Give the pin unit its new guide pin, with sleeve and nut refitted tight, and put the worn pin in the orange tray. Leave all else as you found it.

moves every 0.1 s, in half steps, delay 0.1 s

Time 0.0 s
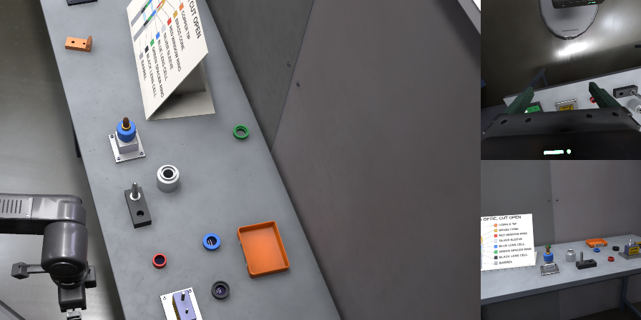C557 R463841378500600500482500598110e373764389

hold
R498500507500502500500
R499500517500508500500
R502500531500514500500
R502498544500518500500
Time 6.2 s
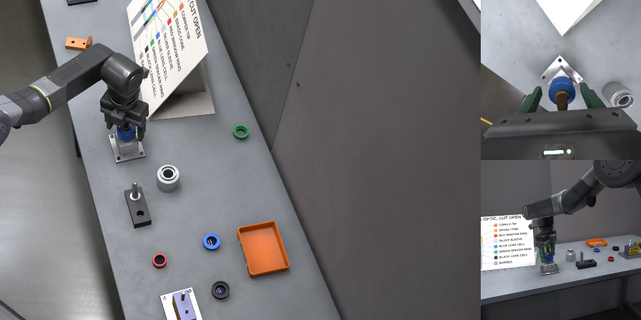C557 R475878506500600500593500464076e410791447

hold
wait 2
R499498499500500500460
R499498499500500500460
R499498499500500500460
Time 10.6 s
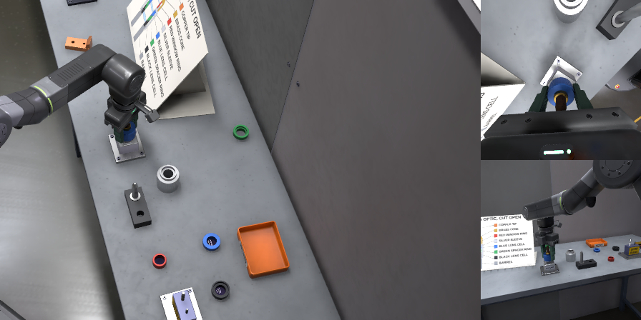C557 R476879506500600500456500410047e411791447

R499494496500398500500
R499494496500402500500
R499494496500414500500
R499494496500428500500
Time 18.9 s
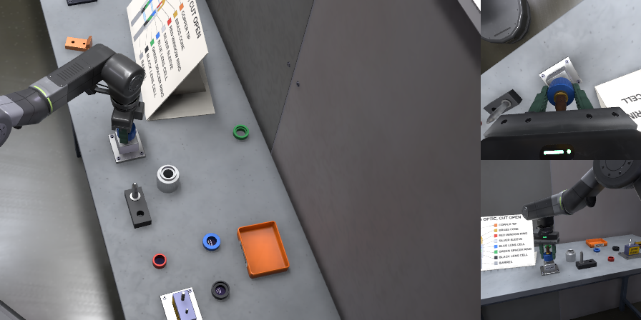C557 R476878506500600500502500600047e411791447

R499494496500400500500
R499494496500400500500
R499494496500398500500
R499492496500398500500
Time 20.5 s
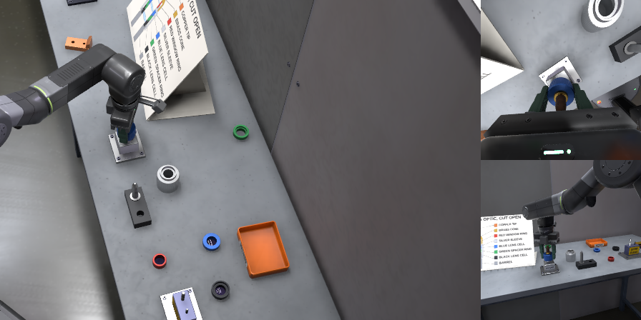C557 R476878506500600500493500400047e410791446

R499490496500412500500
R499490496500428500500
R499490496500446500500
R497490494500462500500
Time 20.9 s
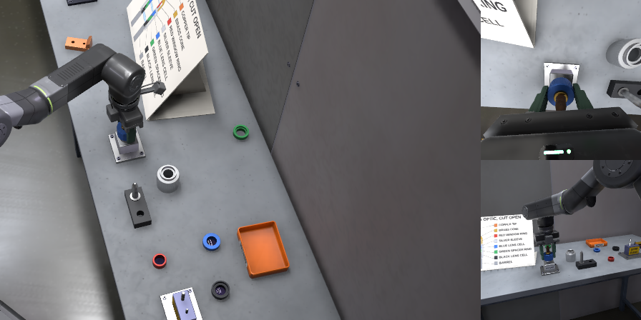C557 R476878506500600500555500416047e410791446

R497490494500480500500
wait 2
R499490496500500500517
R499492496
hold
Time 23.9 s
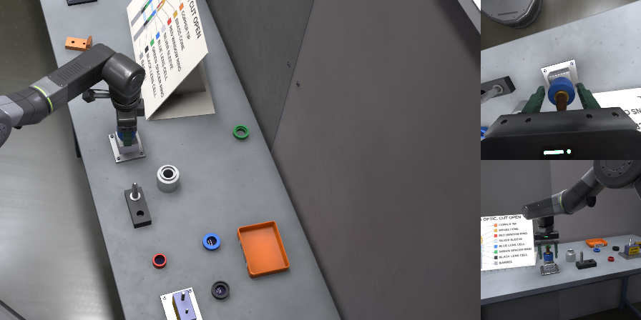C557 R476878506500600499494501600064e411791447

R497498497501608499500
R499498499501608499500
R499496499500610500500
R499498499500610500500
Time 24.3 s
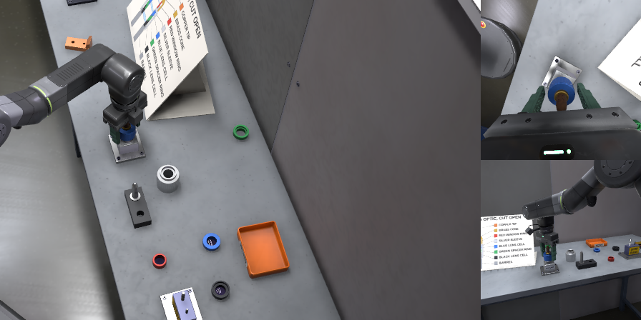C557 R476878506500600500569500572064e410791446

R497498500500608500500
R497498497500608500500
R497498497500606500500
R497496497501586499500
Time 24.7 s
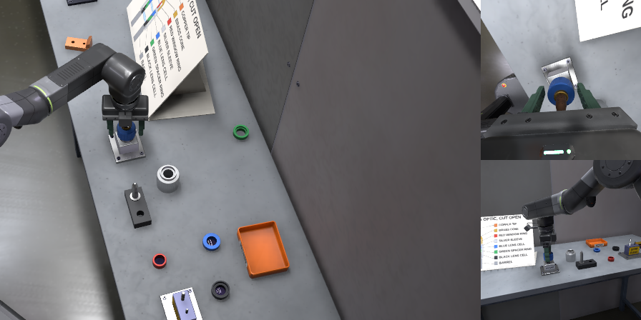C557 R476878506499600500600501498064e411791447

R499496499501560499500
R499498499500532500500
hold
R499498499500502500500
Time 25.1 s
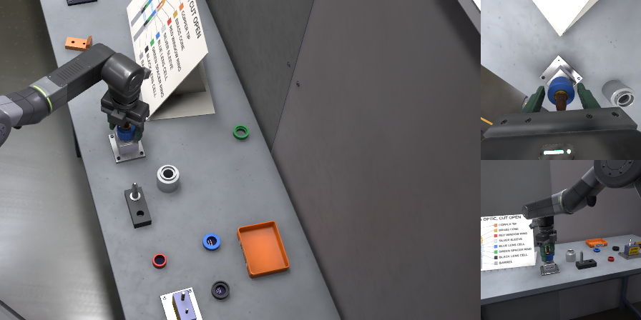C557 R476878506500600500592500460064e410791446

hold
hold
R499498499500498500460
R499498499500500500460
R497498497500500500460
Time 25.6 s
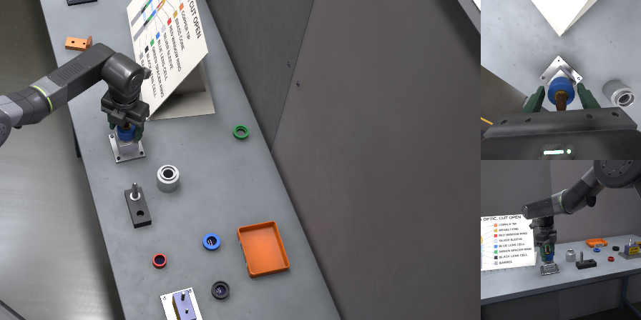C557 R476878506500600500592500460064e411791447

hold
hold
hold
hold
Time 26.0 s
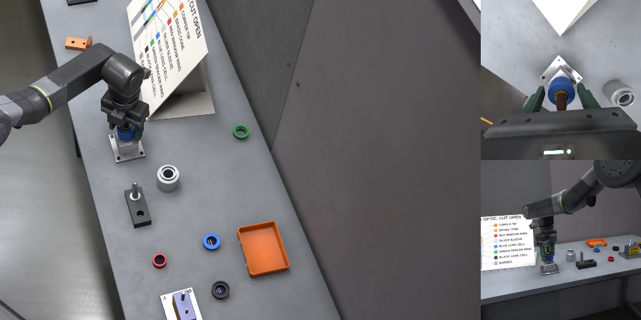C557 R476878506500600500592500460062e410791447

R499498499500500500460
R499498499500500500490
R499498499500500500490
R499498499500500500490
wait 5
R499498499500486500500
R499498499500468500500
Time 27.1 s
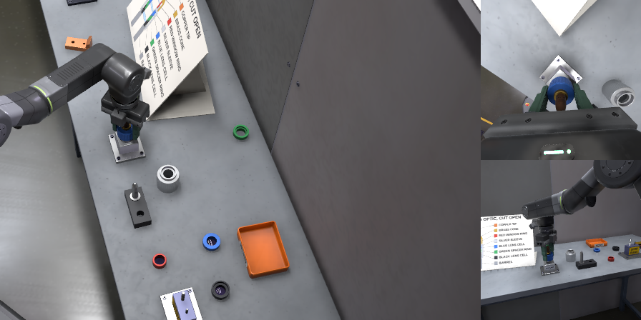C557 R476878506500600500592500460047e411791447

R499498499500452500500
R499498499500438500500
R499496499500420500500
R499496499500406500500
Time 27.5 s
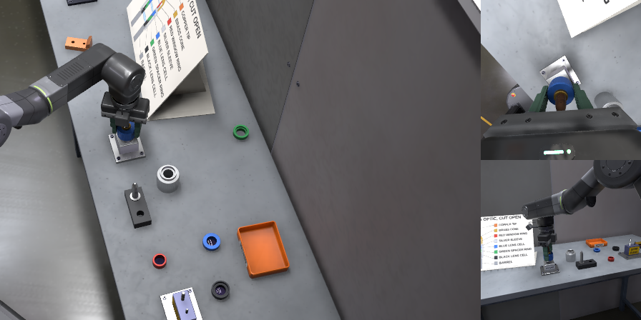C557 R476878506500600500600500494047e411791447

R497496497500400500500
R497496497500398500500
R497496497500398500500
R497496497500398500500
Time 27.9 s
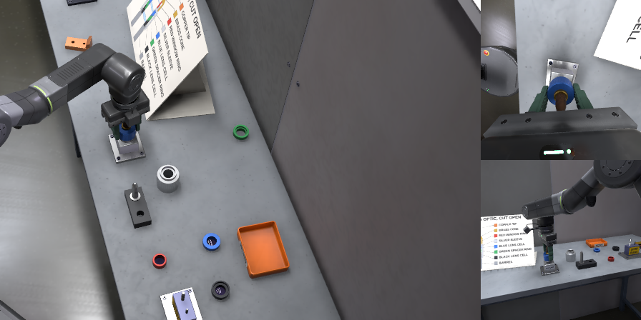C557 R476878506500600500578500563047e410791446

R497496497500398500500
R497496497500398500500
R497496497500398500500
R497496497500398500500
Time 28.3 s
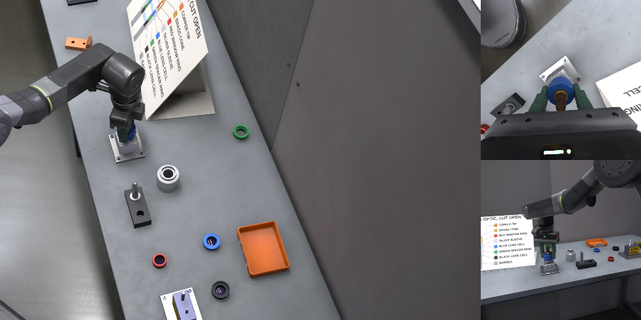C557 R476878506500600500512500599047e410791446

R497496497500398500500
R497496497500398500500
R497496497500398500500
R497496497499398501500
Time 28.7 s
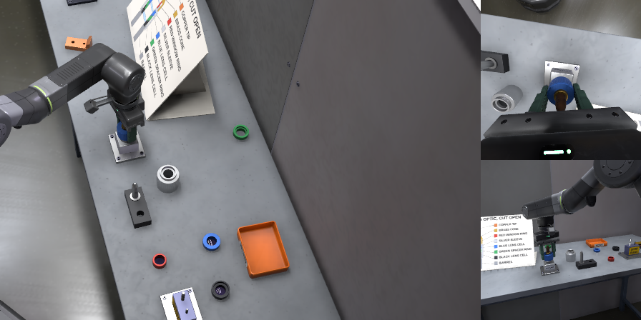C557 R476878506500600500439500579047e410791446

R497496497499400501500
R497494497500400500500
R499494496500398500500
R499494496500398500500
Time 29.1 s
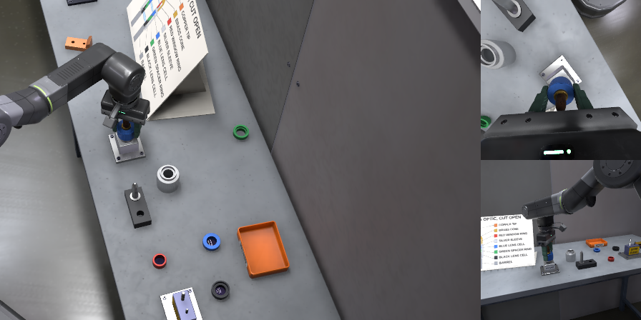C557 R476877507500600500401500514047e410791447

R499494496500398500500
R500494497500398500500
R500494497500398500500
R500494497500398500500
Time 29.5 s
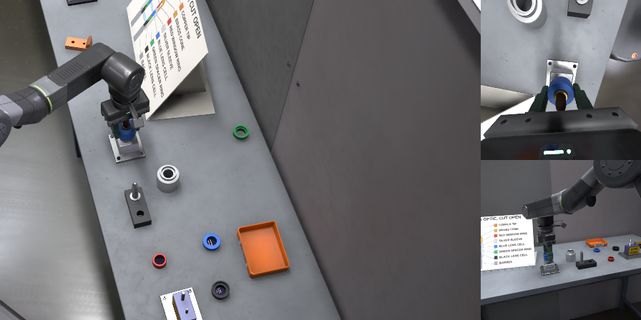C557 R476877506500600500419500441047e410791447

R500494497500398500500
R502494496500400500500
R502494496500400500500
R500494497500400500500
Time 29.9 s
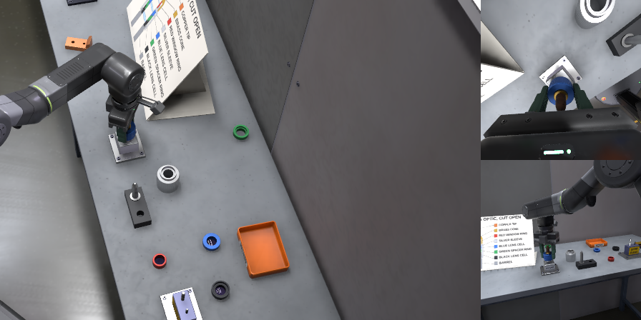C557 R476877506500600500483500401047e410791446

R500494497500412500500
R500492497500428500500
R500492497500446500500
R500492497500462500500
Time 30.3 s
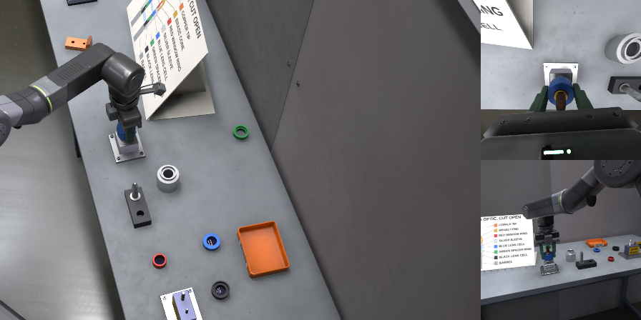C557 R476877506500600500552500414047e410791446

R500492497500480500500
hold
hold
R497494497500500500517
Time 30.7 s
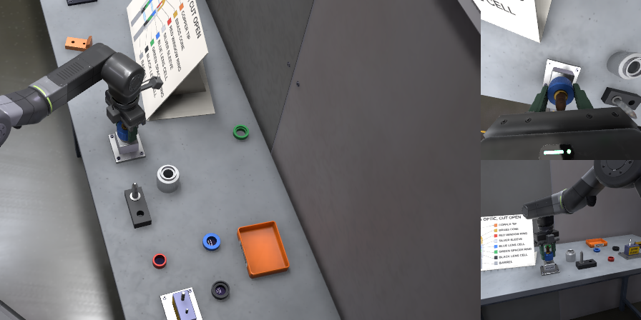C557 R476877506500600500562500422047e410791446

R497496497
R499498499
R499500499
hold
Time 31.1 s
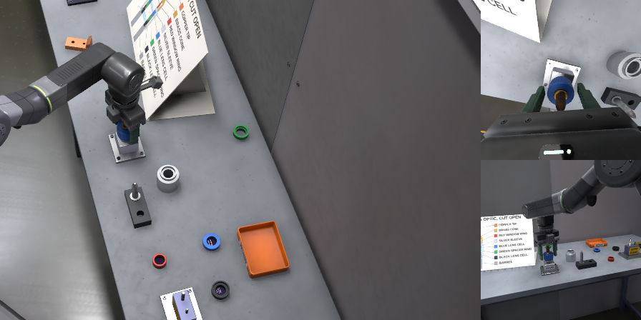C557 R476877506500600500562500422064e410791446

R499500499500504500500
R499498499500522500500
R500498497500548500500
R500498497500576500500
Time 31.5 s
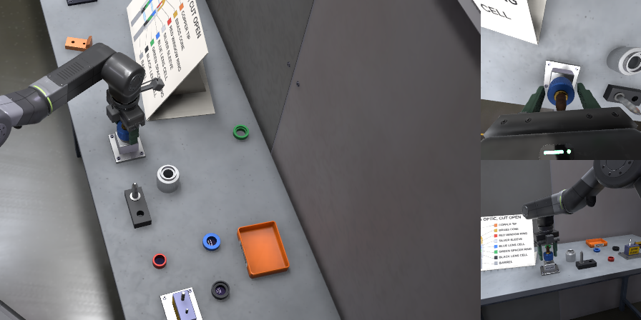C557 R476877506500600500553500415064e410791447

R500498497500598500500
R499498499500606500500
R497500497500608500500
R497498497500610500500
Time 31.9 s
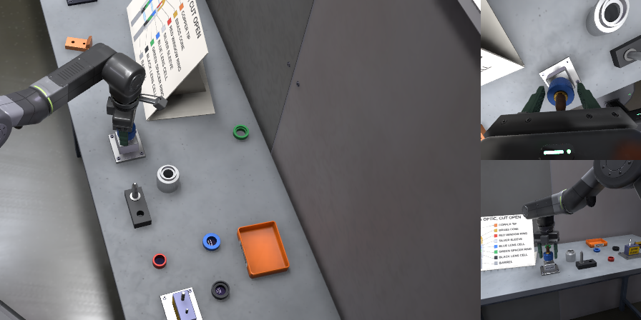C557 R476878506500600500482500402064e411791447

R499498499500610500500
R499498499499608499500
R499498499499608499500
R499498499500608500500
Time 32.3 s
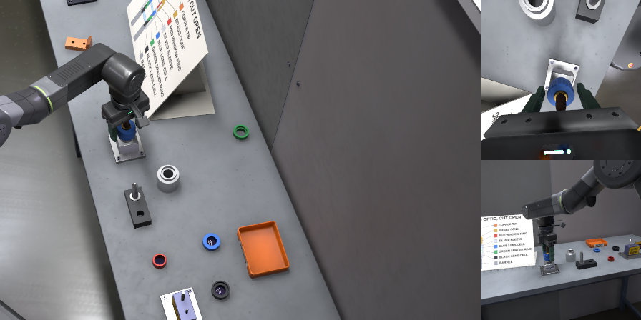C557 R476878506500600500415500447064e411791447

R499498499500608500500
R500498497500610500500
R497498497500610500500
R499498496501608499500
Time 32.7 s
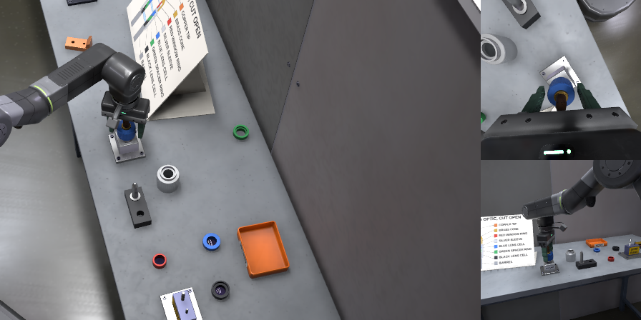C557 R476878506500600499404500527064e411792447

R499498499501608499500
R499498499500608500500
R499498499500608500500
R497498497500610500500
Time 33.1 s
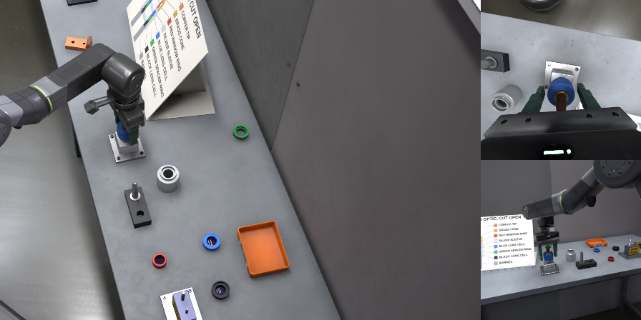C557 R476878506500600499454501589064e411791447

R497496497500610500500
R497498497500608500500
R497498497501608499500
R500498497501608499500
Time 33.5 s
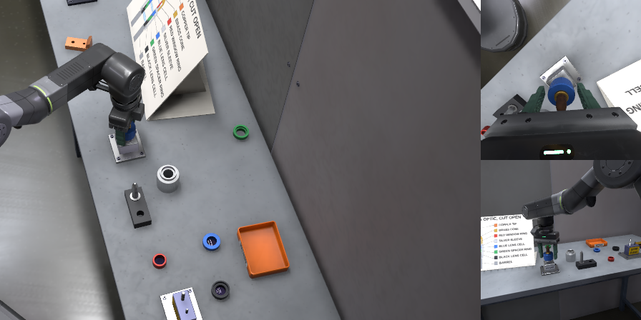C557 R476878506500600499534501594064e410791447

R500496497500608500500
R499498499500610500500
R499498499501610499500
R499498499501608499500
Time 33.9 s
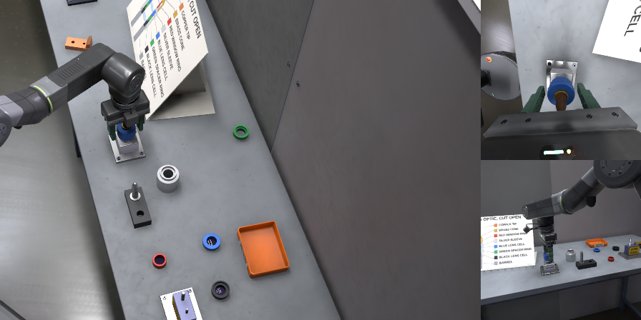C557 R476878506500600500593500538064e411791447

R499496499500604500500
R499498499500586500500
R497498497500562500500
R497498497500534500500
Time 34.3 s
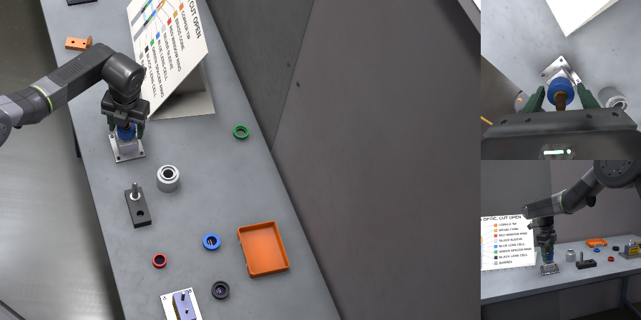C557 R476878506500600500595500469064e411791447

hold
hold
R499498499501498499460
R499498499501500499460
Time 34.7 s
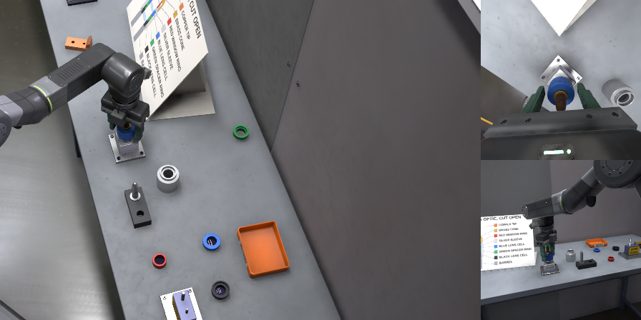C557 R476878506500600500592500460064e410791447

R499498499500500500460
hold
R500498497500500500460
R497498497500500500490
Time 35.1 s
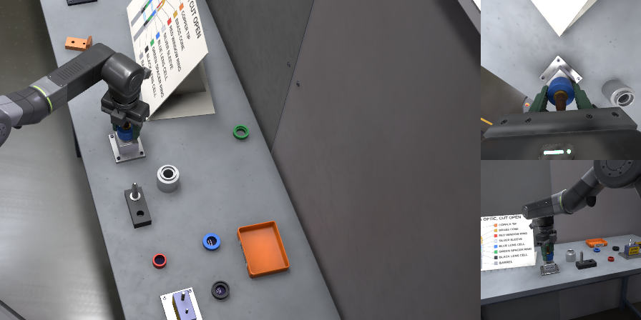C557 R476878506500600500592500460046e410791447

R497498497500500500490
R497498497500500500490
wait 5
R499496499500486500500
R499496499500468500500
R499496499500452500500
R499496499500438500500
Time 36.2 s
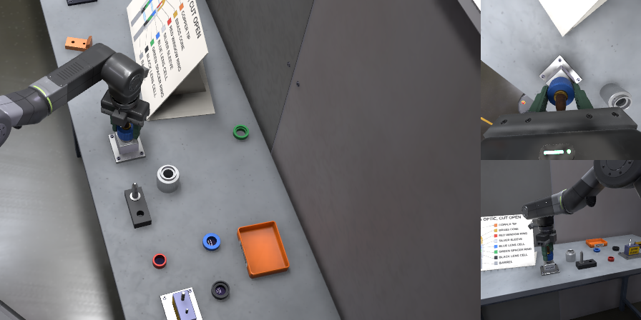C557 R476878506500600500596500471046e410791447

R499496499500420500500
R499496499500406500500
R499494499500400500500
R499494499500398500500
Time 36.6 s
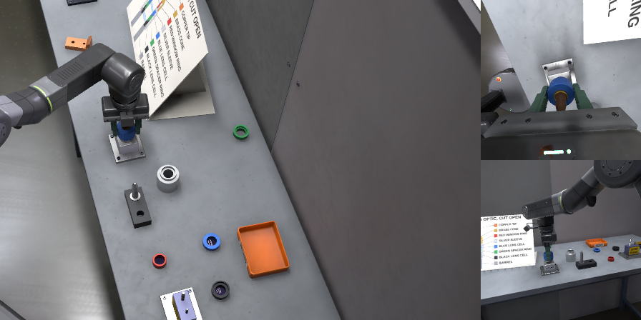C557 R476878506500600500596500529046e410791446

R499492499500398500500
R497492497500400500500
R497492497500400500500
R497492497500398500500
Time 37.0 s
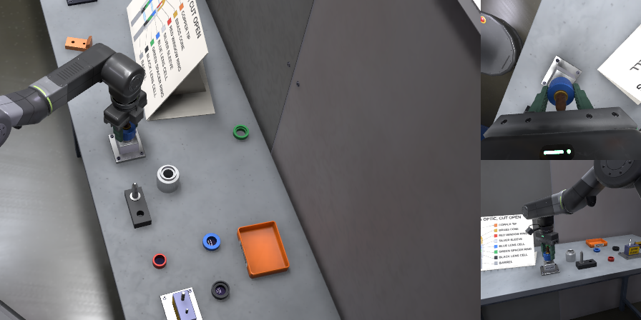C557 R476877506500600500541500591046e410791446

R499496499500398500500
R499500499499400501500
R500498497500400500500
R500498497500400500500
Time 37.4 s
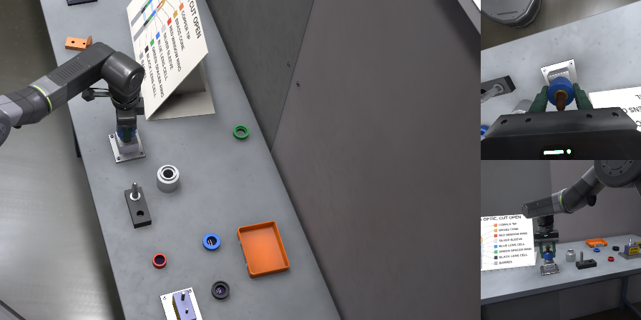C557 R476877506500600500475500597046e410791446

R499498496500400500500
R497498497500398500500
R497496497500398500500
R497496497500400500500
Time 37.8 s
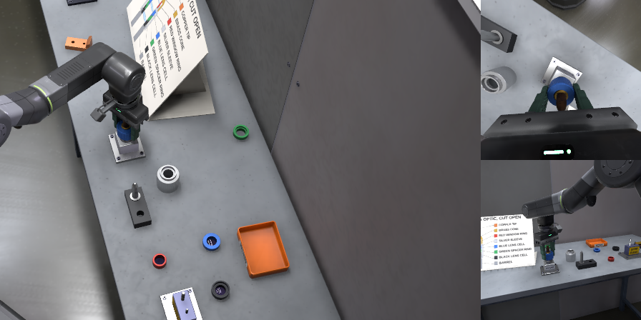C557 R476877506500600500414500552046e410791446

R500498497500400500500
R499498496500398500500
R500496497500398500500
R499496499500400500500
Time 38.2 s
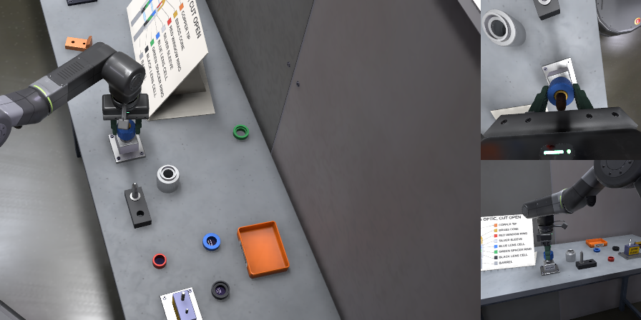C557 R476877506500600500403500478046e411791446

R499496499501400499500
R499496499501400499500
R499496496500400500500
R497498497500398500500
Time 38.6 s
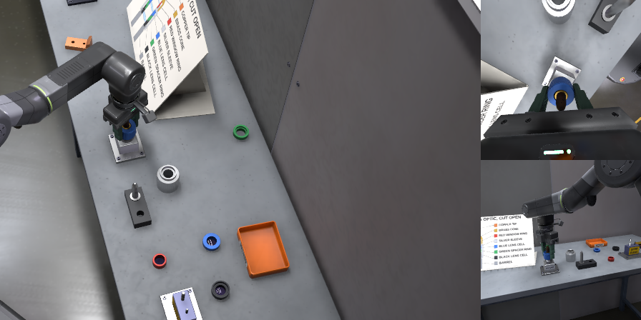C557 R476876506500600500445500417046e410791446

R499496499500398500500
R499496499501402499500
R499496499501414499500
R499496499500428500500
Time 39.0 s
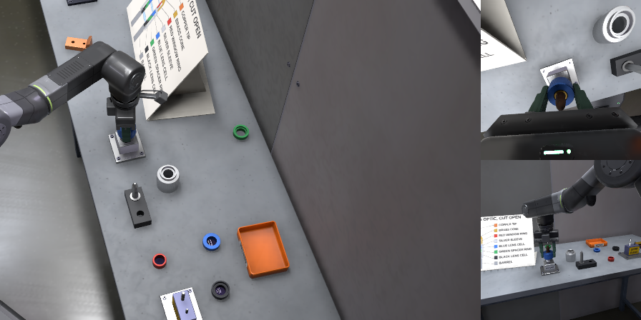C557 R476876506500600500518500402046e410791446

R497498500500446500500
R497500500500462500500
R499498499500480500500
hold
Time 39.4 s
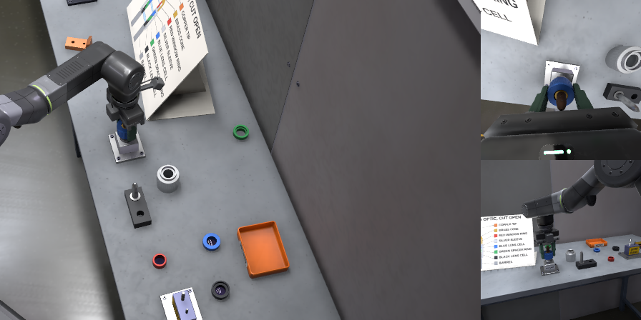C557 R476876506500600500558500418046e410791446

hold
R499492499
R497488497
R497482497
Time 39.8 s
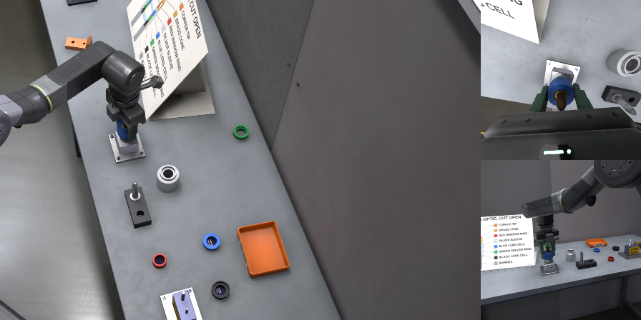C557 R476876506500600500560500420046e410791446

R499478499
R499472499
R499466496
R500456497
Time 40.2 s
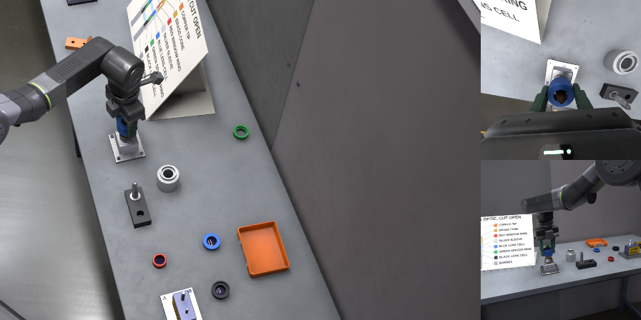C557 R476872506500600500560500420046e410790446

R501446499
R500440500
R499438501
R488448514
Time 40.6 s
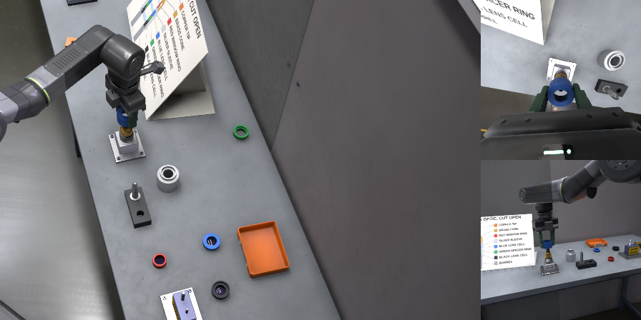C557 R476861507500600500560500420046e409789444

R478464529
R470486541
R467502547
R464508547
